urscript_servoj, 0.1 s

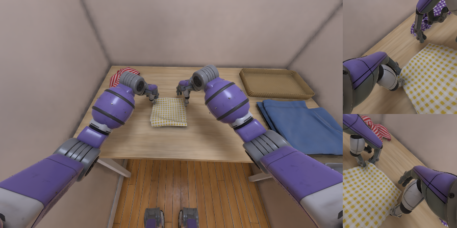R joints 62 17 -37 86 29 -73 17, 589 -58 848, -6 6 -100, 94 33 -4, 70, tips 15 4 124, 24 90 125, 6 90 125, -10 40 66. L joints 58 16 -30 84 25 -72 15, 590 92 821, -7 -5 -100, -97 25 5, 0, tips 17 -42 123, 24 -57 125, 6 -56 125, -10 -43 56. Torso joints 443. Base. Head 0 54. Camera 154 0 1317, 58 0 -81, 0 -100 0
servoj([1.0900, 0.2934, -0.6376, 1.4943, 0.5106, -1.2674, 0.3024]) # right
rq_move(68) # right
set_thumb([0.015, 0.004, 0.124]) # right
set_index([0.024, 0.090, 0.125]) # right
set_middle([0.006, 0.090, 0.125]) # right
set_ring([-0.010, 0.040, 0.066]) # right
servoj([1.0120, 0.2781, -0.5309, 1.4612, 0.4373, -1.2520, 0.2607]) # left
rq_move(255) # left
set_thumb([0.017, -0.042, 0.123]) # left
set_index([0.024, -0.057, 0.125]) # left
set_middle([0.006, -0.056, 0.125]) # left
set_ring([-0.010, -0.043, 0.056]) # left
set_torso([0.443])
set_base([0.000, 0.000, 0.0000])
set_head([0.0001, 0.9498])

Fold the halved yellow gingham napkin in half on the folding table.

servoj([1.0997, 0.2694, -0.6347, 1.4540, 0.4604, -1.2583, 0.3521]) # right
rq_move(67) # right
set_index([0.024, 0.089, 0.125]) # right
set_thumb([0.017, -0.056, 0.117]) # left
set_index([0.022, -0.048, 0.122]) # left
set_middle([0.005, -0.047, 0.120]) # left
set_ring([-0.011, -0.043, 0.056]) # left
